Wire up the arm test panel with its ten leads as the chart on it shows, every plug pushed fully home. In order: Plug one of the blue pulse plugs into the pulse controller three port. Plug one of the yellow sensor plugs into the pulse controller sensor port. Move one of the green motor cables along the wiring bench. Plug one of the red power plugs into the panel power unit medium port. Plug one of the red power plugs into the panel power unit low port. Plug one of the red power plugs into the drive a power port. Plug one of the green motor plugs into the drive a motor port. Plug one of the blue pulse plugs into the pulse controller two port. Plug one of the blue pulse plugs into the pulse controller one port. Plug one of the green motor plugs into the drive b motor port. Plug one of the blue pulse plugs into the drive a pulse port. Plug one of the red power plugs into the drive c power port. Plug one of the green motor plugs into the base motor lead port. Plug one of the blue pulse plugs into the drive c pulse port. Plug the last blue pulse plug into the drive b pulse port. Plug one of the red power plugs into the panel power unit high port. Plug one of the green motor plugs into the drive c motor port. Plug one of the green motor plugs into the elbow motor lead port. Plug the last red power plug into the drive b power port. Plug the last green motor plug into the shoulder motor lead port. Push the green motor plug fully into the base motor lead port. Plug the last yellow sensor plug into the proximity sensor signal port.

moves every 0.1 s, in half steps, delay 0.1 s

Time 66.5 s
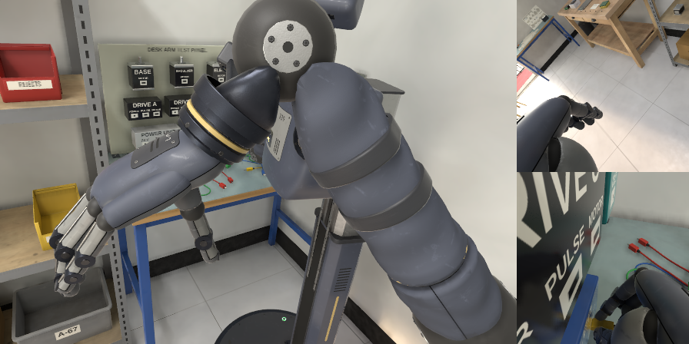C527 R477651636477585547590500543000t510540623i516559626m507545562r490543555l478542550e517631545 L480559314500600500597500522096t515512623i521394624m504394625r487393622l472396602e559568311

hold
hold
R499506502t505520492i504478491
R503506495t500501500i500500501
R503506495t499499500i500502500
R504502493500498500500t499498499i499502499
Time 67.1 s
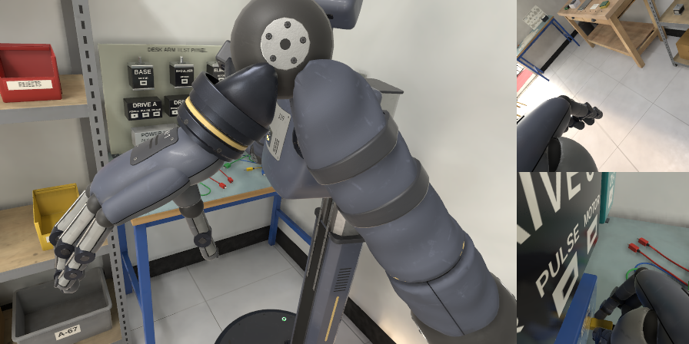C527 R477651636477585547590500544000t511538624i516561627m507545562r490543555l478542550e518632544 L480559315500600500597500522096t515512623i521394624m504394625r487393622l472396602e559568311

R515488478500494500500t499497499i499503499
R524472457500490500500t501491500i499506499m500500502r500499502l500499501e543510476
R510464433502484501500t502487501i499511499m500497504r500498506l500499503e545514468
R486464421502480501500t504489502i500507500m500500506r500499504l501498506e532516463
R452478419502482501500t503493501m500500506r500497504l501499504e507514465
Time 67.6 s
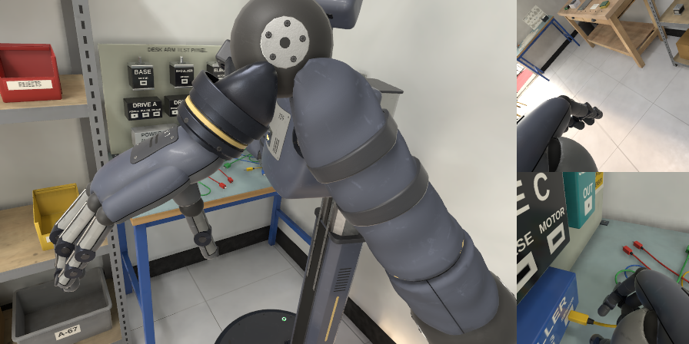C527 R479644622471584545585500553016t512526624i515571625m507543566r490542560l478540553e527635536 L480559315500600500597500522096t515512623i521394624m504394625r487393622l472396602e559568311

R427496426505486503500m500500506r500499505e486512471
R416506431505488503500t501499500m499500505l500500502e475514474
R416506431503486503500m499500502e471512475
R416504433503486503500m500500502r500500502e467510476
R415506435505488505500l500500502e463508478
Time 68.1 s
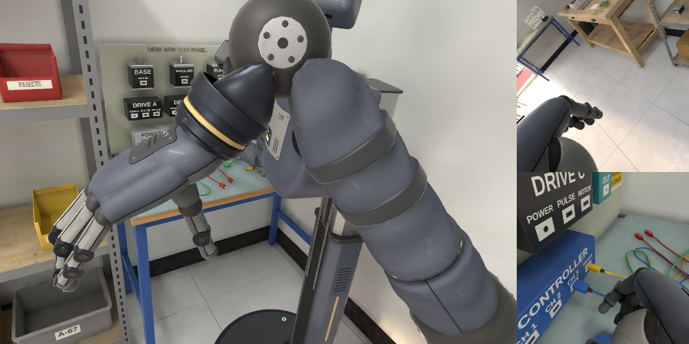C527 R458644603463582545577500564019t514523624i515571626m506543573r490540565l478540557e520639529 L480559315500600500597500522096t515512623i521394624m504394625r487393622l472396602e559567311

R415506435505488505500m500500502e462508481
R416504437503486503500e462506481
R417504437503486503500e461504479
R421506434503486505500l501499501e463502477
R418506432503486505500e460502473
